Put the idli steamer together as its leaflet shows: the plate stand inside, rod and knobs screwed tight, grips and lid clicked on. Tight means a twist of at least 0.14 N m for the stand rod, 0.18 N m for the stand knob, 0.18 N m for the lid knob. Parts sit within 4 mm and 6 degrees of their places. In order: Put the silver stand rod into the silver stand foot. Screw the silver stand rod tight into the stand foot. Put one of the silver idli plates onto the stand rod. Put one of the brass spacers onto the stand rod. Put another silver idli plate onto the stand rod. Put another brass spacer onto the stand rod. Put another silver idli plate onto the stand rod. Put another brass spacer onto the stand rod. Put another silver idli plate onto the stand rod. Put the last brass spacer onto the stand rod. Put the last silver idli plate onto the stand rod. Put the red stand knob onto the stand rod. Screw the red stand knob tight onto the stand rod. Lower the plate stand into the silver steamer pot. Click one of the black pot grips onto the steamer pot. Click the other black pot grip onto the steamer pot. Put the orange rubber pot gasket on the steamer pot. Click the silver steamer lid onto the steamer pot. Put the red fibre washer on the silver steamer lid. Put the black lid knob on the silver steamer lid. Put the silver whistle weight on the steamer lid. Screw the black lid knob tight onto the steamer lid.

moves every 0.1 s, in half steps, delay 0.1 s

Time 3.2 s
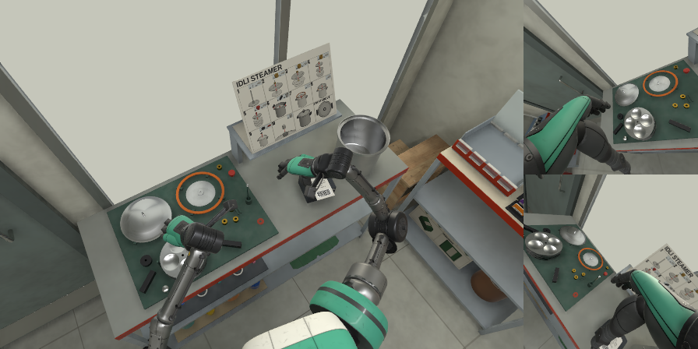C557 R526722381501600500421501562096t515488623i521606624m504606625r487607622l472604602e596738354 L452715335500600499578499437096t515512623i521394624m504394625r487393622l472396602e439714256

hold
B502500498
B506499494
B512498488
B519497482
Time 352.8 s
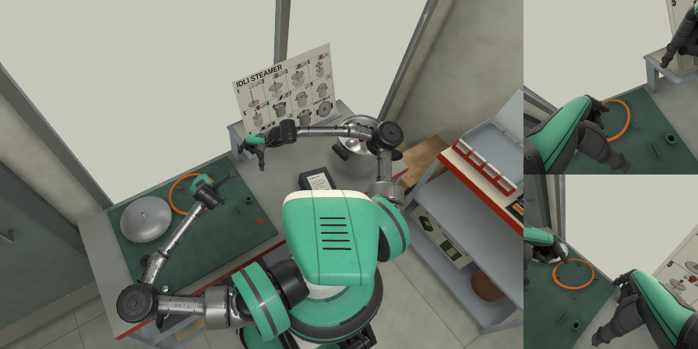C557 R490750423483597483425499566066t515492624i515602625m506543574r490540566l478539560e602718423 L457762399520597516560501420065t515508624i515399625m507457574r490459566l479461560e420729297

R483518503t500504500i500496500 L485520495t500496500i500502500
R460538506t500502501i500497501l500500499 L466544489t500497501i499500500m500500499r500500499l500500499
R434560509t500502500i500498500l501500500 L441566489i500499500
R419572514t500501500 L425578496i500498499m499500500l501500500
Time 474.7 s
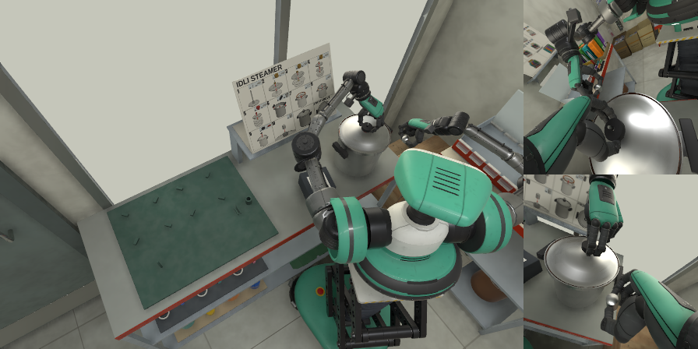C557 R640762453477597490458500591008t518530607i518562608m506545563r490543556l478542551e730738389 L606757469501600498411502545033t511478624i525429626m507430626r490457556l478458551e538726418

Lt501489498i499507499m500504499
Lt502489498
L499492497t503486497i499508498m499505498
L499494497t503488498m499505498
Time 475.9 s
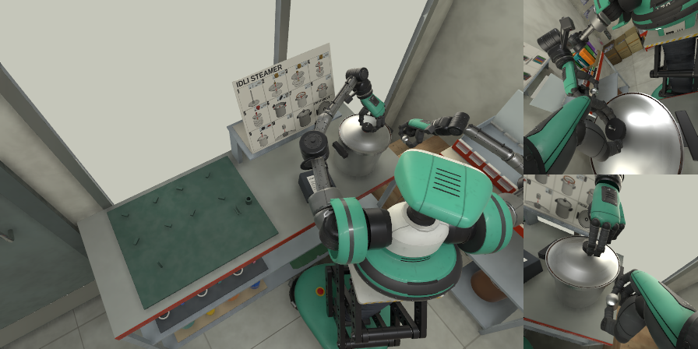C557 R640762453477597490458500591008t518530607i518562608m506545563r490543556l478542551e730738389 L607757469501600499420502559033t517479624i524429625m507432625r490457556l478458551e545726419

Lt499473492i499514497m499507498
Lt499470491i498516497m499508498
Li498516496
Lt499472492
L501512498499504502500t499476493i499514496m501506498
L501512498499516502500t498478494i499512497m501505498
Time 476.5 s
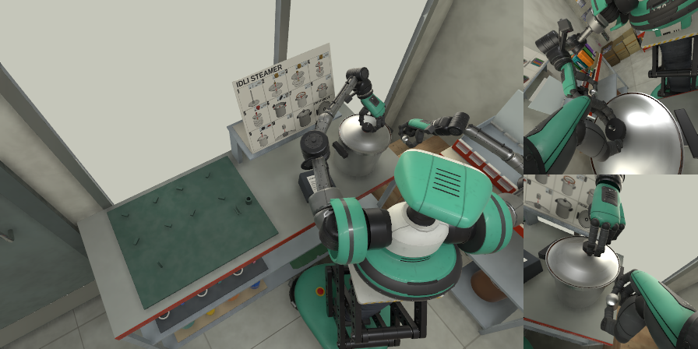C557 R639762453478597490458500591008t518530607i518562608m506545563r490543556l478542551e730738389 L607757469501600499420502560033t516479624i523429625m506433625r490457556l478458551e545726419

L503512499499530502500t498480495i499511498m501504499
L502512501499538502500m500503499
L500512500499538502500t496478494i500512497m500504499
L501510498499526502500t494476494i500514497m500505499
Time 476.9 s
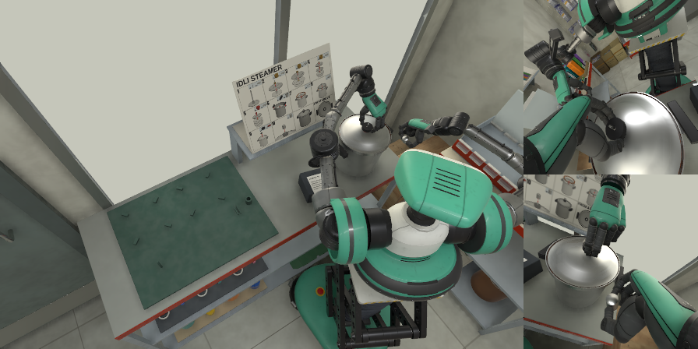C557 R640762453478597490458500591008t518530607i518562608m506545563r490543556l478542551e730738389 L607757469501600499433501575033t519479624i523428626m506432624r490457556l478458551e553724420

Lt496474492i499516496m500506498
Lt499474493m500504499
L496508498t498477494i498514497
Lt499478494m501503500
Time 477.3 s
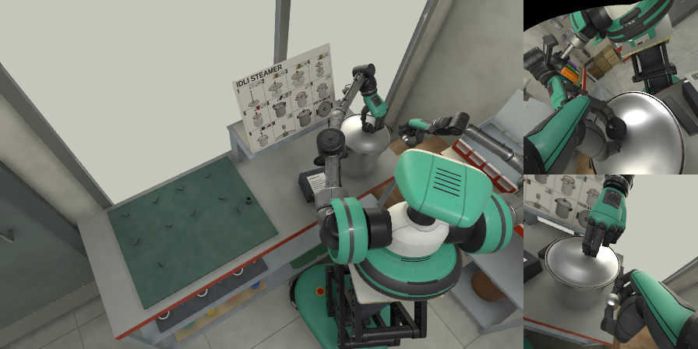C557 R640762453477597490458500591008t518530607i518562608m506545563r490543556l478542551e730738389 L607757469501600499439502579031t515478624i524428625m505434624r490457556l478458551e558724420

Lt498480495i499513497m501502500
Lt498482496i499512498m501501500
Lt498484496i499511498m501500500
Lt498488497i499508498
Lt499496499i500503499m500501500
Lt500501500i500499500m500501500
Lt500501500m500499500
L498500499t500501500i500498500m500498500
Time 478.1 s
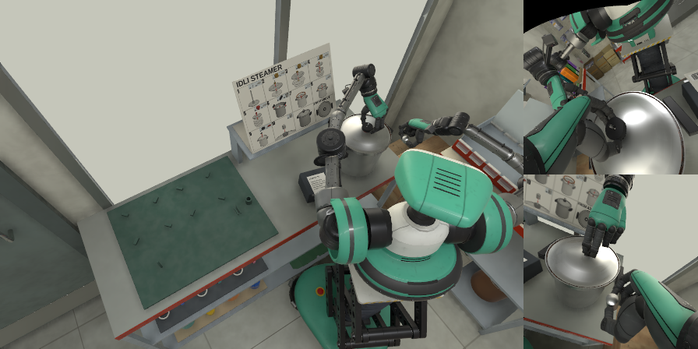C557 R640762453477597490458500591008t518530607i518562608m506545563r490543556l478542551e730738389 L607758469500600499439501579034t514479624i524427625m506433624r490457556l478458551e558724420

L500472500t501502500i500498500m500497500e513476495
R500494500 L500438500500498500500t501505500i500495500m500492500r500501501l500501501e524458491
R498476499 L496418500498486499500t501510500i500490500m500486500r500501502e516456490
R496454500 L489422499496472498500t500509500m500487501r500502506l501502505
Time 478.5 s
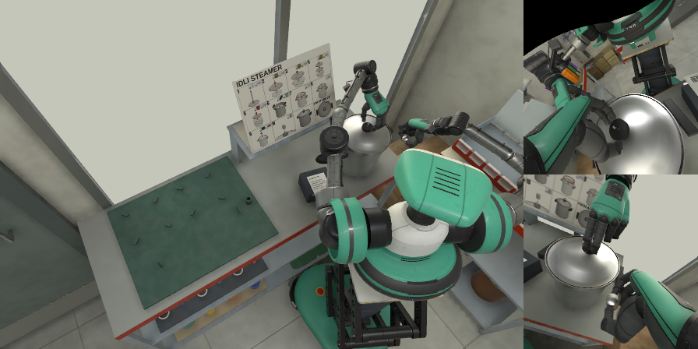C557 R639762453477597490458500591008t518530607i518562608m506545563r490543556l478542551e730738389 L607751469500600498439501579040t515482624i524424625m506428625r490457556l478458551e561719419

R479432508499502506500 L474452504494454499500r500501504l501501504
R458422516496504514500 L463484503490438498500r500501507
R432440528492508523500 L459500503488430497500l501501503e370522487
R414466535491510529500 L460502501490428498500r500501503
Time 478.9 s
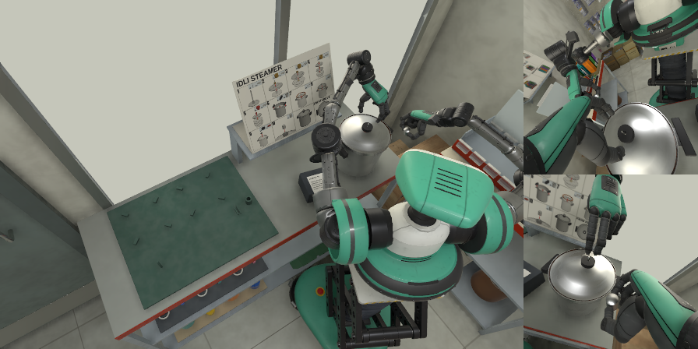C557 R634747455471595489460499592008t518530607i518562608m506545563r490543556l478542551e723737399 L602741470502600493414505550060t515490624i524416625m506416625r490459563l479460556e542718418

R404486537491512533500 L462500500490428498500r500500502l500501502
R404496537493514534500e451518546 L463500499489430495500l500500502
R411508536492512532500e455520536 L461500498488430497500
R422516530494510528500 L461500500490430498500
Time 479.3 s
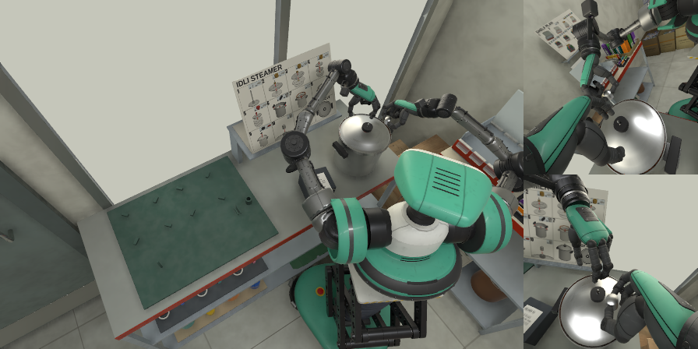C557 R615744463451586486468497595008t518530607i518562608m506545563r490543556l478542551e715740408 L595741470507599489401508507060t515491624i524416625m506416626r490460566l479461558e525720413

R450526519496508518500 L462500500490430498500
R479528508500504509500 L463500499490430498500e435492450
R497520501500502504500 L463498499490430498500e441484447
R501508498 L463500499490430498500e449484448
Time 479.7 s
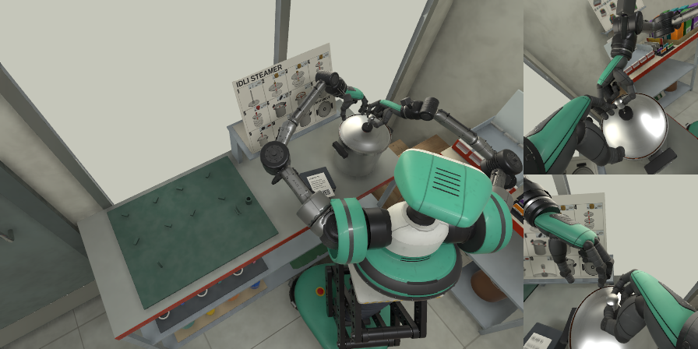C557 R603749467439578486473496596008t518530607i518562608m506545563r490543556l478542551e710744412 L587741470515598487411508456060t515491624i524416625m506416626r490460566l479461559e510720403

L461500498490430498500e458482452
L461504498490430498500
L465518499490434498500
L472536498490444498500
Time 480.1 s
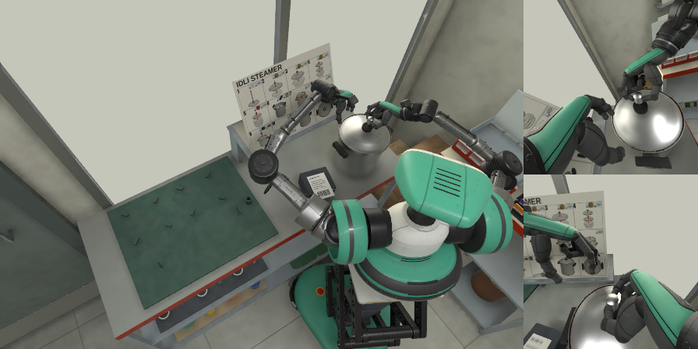C557 R603750467438577486473496596008t518530607i518562608m506545563r490543556l478542551e710745411 L579741470522597490445504417060t515491624i524416625m506416626r490460566l479461559e500716393

L483546499494466499500
L494542499497486501500
L498526499
L500510500
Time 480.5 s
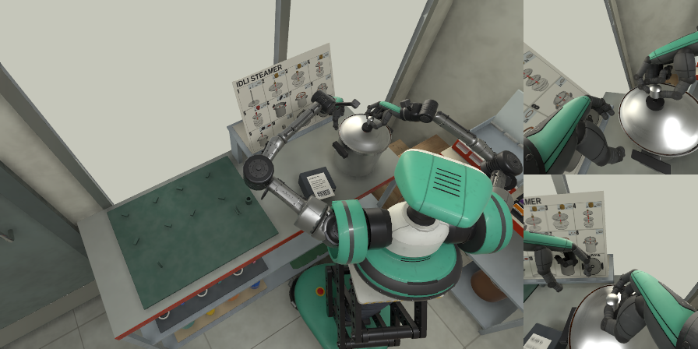C557 R603750467438578486474496596008t518530607i518562608m506545563r490543556l478542551e710745411 L575751469525596492470500405060t515491624i524416625m506416626r490460566l479461559e497718389

hold
hold
hold
R500502500
R500508500
